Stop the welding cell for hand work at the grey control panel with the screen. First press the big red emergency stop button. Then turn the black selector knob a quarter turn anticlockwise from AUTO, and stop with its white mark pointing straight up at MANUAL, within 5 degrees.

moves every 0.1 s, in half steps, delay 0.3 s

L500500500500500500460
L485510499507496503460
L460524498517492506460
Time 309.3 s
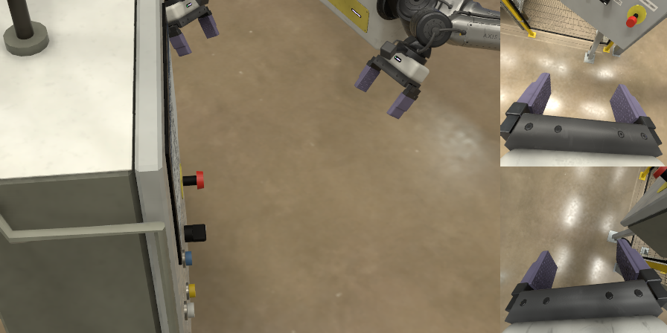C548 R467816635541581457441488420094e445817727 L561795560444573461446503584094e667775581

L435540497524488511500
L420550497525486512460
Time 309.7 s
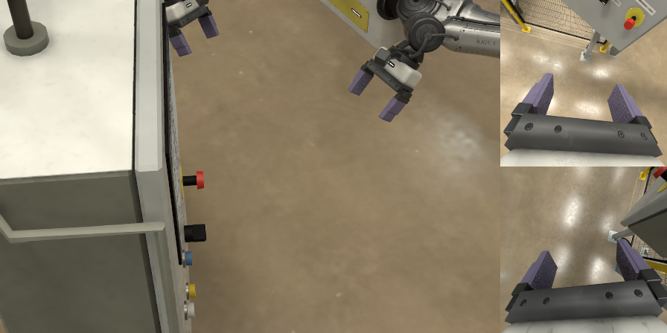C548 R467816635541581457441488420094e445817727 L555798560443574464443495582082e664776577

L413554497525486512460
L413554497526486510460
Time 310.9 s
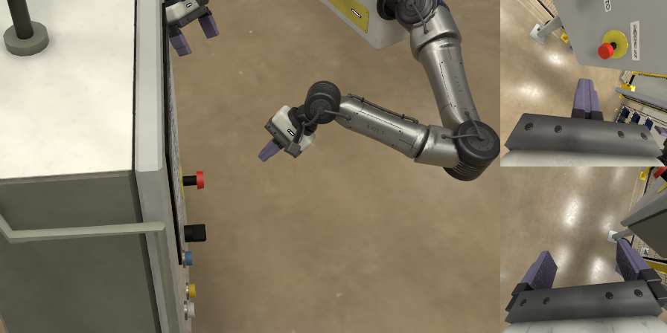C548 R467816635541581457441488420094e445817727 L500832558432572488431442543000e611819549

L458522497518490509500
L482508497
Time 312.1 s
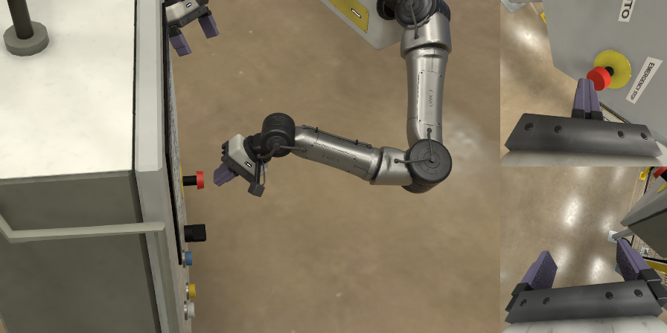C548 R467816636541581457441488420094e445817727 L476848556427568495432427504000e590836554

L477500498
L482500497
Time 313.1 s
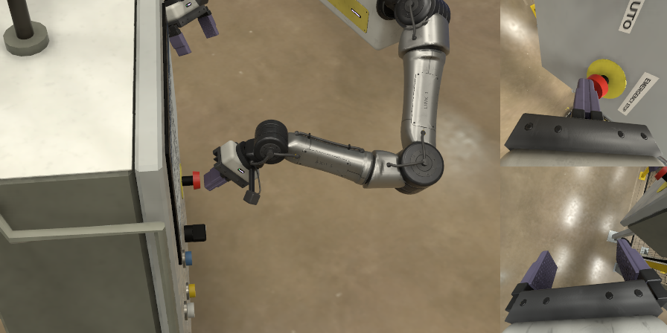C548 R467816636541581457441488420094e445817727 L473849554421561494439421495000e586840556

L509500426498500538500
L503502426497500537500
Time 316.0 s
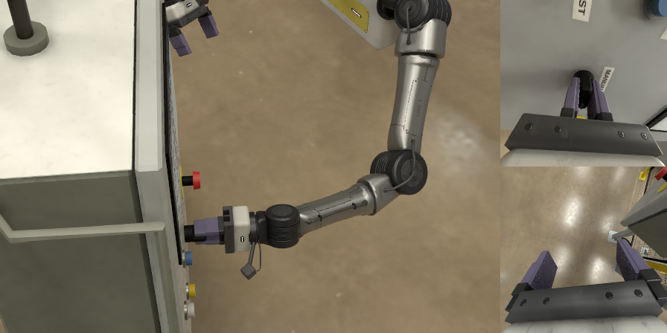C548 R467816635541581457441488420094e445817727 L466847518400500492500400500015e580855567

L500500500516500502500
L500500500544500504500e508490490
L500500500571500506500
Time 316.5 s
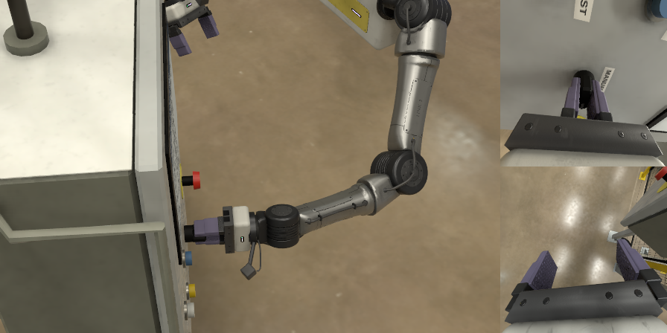C548 R467816635541581457441488420094e445817727 L466847518400500492500400496015e581855566

L500502500608500509500e511480483
L499502502608500509500
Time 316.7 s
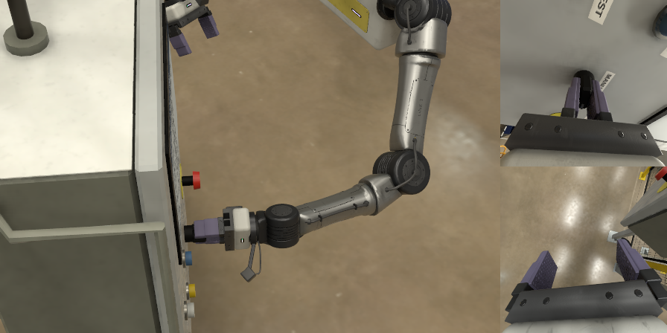C548 R467816635541581457441488420094e445817727 L466847518400500492502404472015e582853565

L499502502602500509500
L499502502587500508500
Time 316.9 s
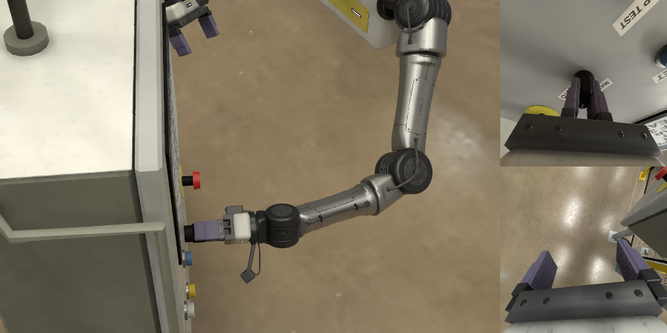C548 R467816635541581457441488420094e445817727 L466846518400500492505421439015e583851564

L499504502568500507500e505486491
L499504502544500504500
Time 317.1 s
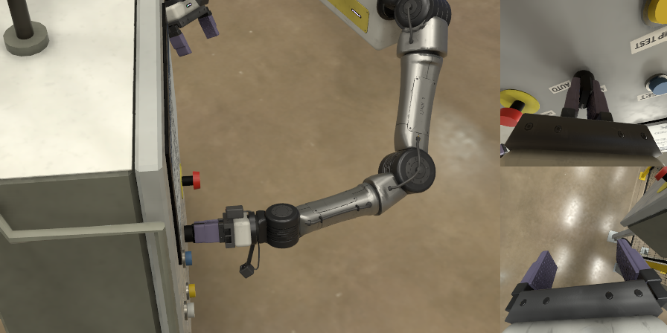C548 R467816635541581457441488420094e445817727 L466846518400500492507450414015e584849562

L499504504521500502500
hold
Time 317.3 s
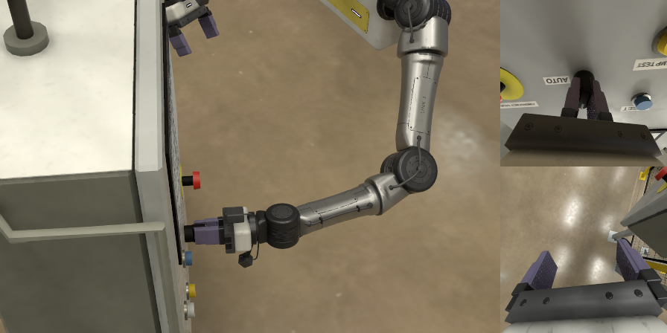C548 R467816635541581457441488420094e445817727 L466846518400500492508480402015e584847560

hold
L500504504500500500515
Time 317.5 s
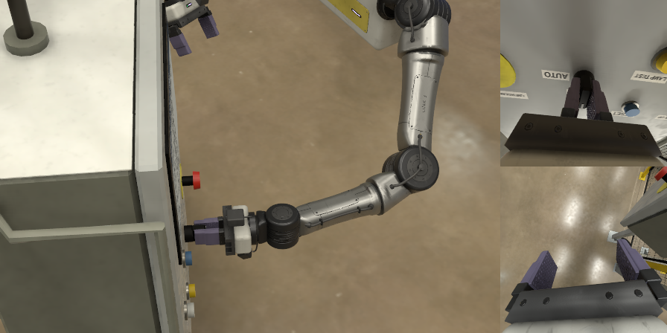C548 R467816635541581457441488420094e445817727 L466846518400500492508498400015e585846559

L500504504500500500512
hold
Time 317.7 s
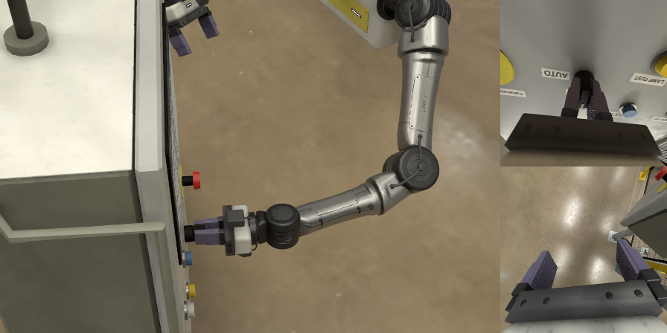C548 R467816635541581457441488420094e445817727 L466846518400500492508500400015e585846559

hold
L499502502
hold
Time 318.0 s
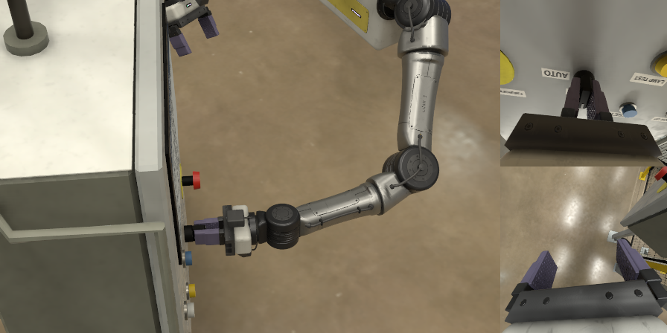C548 R467816635541581457441488420094e445817727 L466846518400500492508500400015e585846559

L504498500500500500540
L525500503500500500540
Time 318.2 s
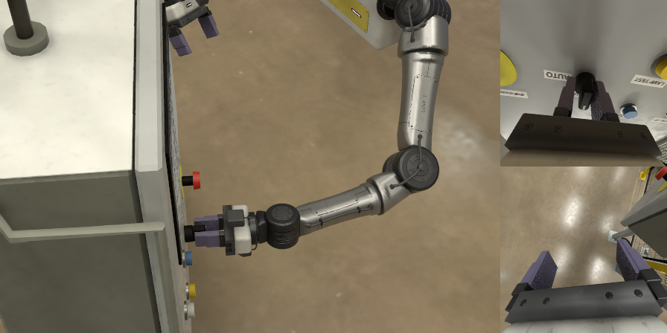C548 R467816636541581457441488420094e445817727 L466847519400500492508500400027e585846560

L552498503499500497540
L580488505499500485540
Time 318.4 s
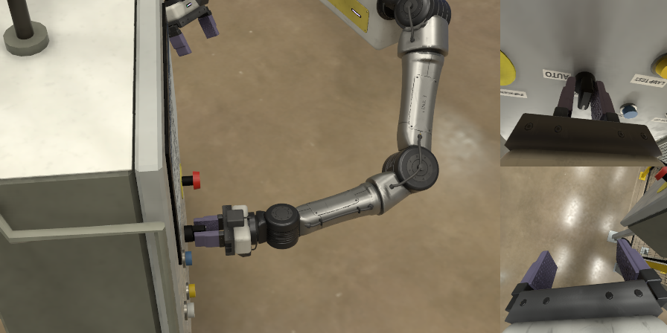C548 R467816635541581457441488420094e445817727 L466847518400500492508500400027e585846560

L596474507501500470540
L598464507503500463540
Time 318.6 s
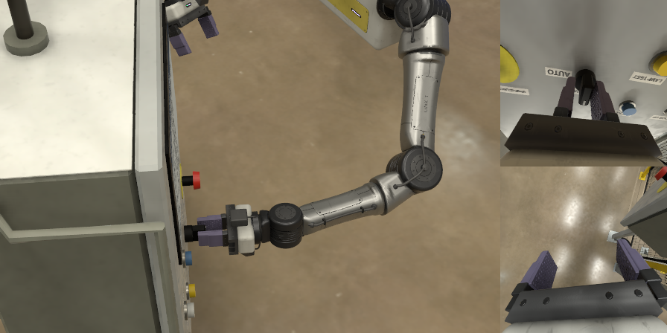C548 R467816636541581457441488420094e445817727 L469847519400500492508500400027e587846559

L590464506503500463533e591352464
L557478502503500475500
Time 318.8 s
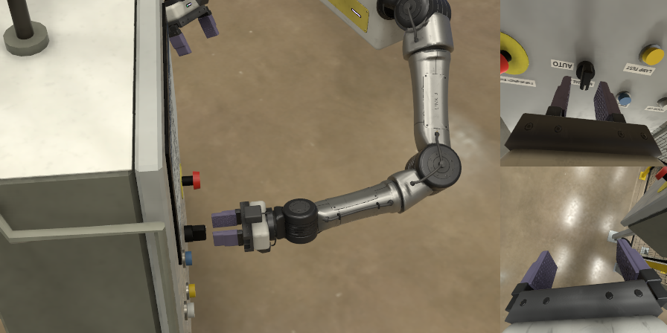C548 R467816636541581457441488420094e445817727 L478845520401507492508500400043e596842556

L522492500
hold
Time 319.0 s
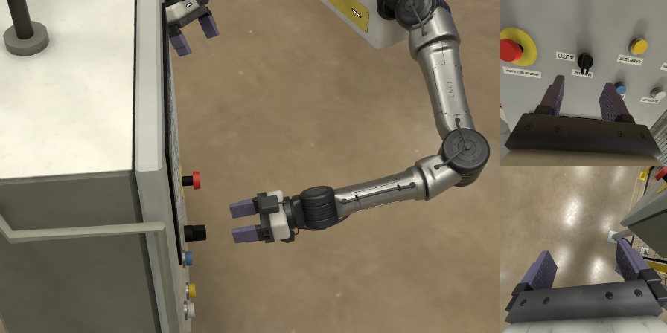C548 R467816635541581457441488420094e445817727 L488841520402520492508500400061e608826550

hold
hold
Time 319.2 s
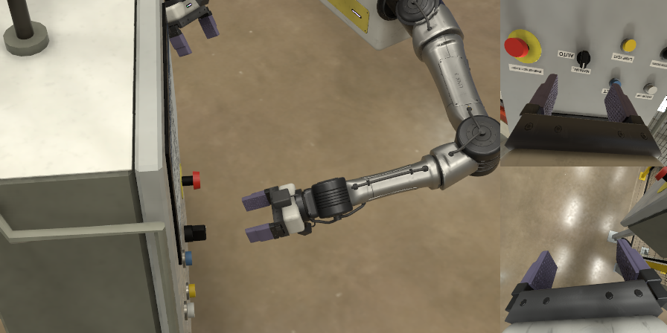C548 R467816635541581457441488420094e445818727 L494840520404528492508500400079e615815548

hold
hold
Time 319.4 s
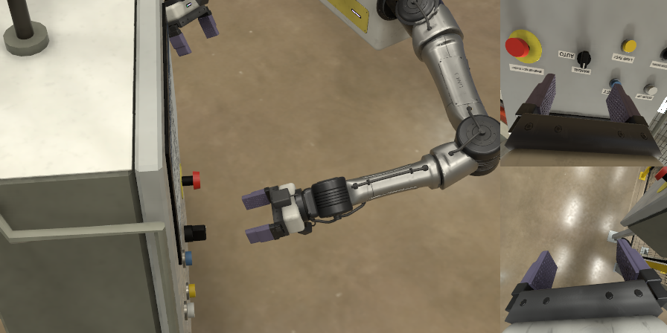C548 R467816636541581457441488420094e445818727 L493839520404528492508500400081e615815548

hold
hold
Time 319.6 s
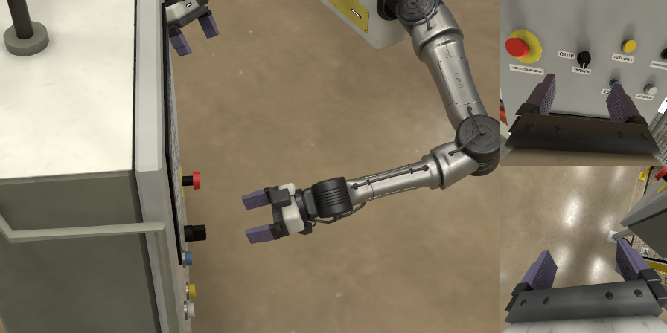C548 R467816635541581457441488420094e445817727 L493839520404528492508500400081e615815548

hold
hold
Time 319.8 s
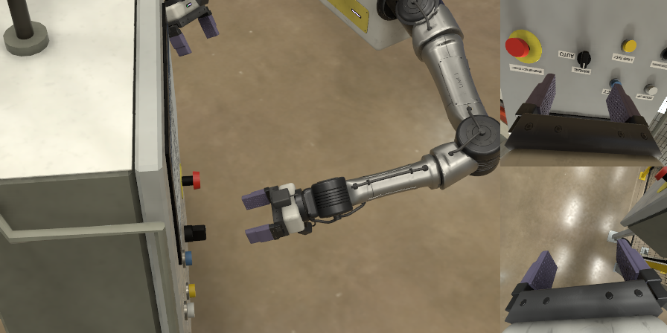C548 R467816635541581457441488420094e445817727 L493839520404528492508500400081e615815548

hold
hold
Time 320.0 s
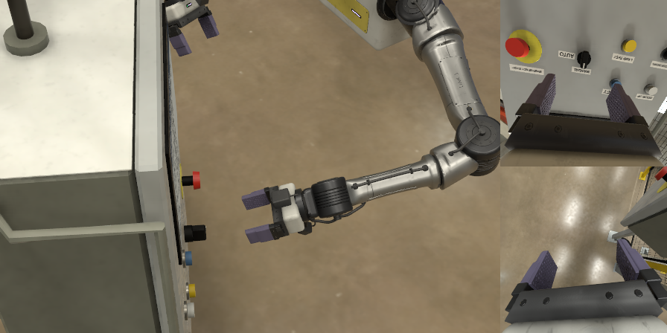C548 R467816635541581457441488420094e445818727 L493839520404528492508500400081e615815548

done
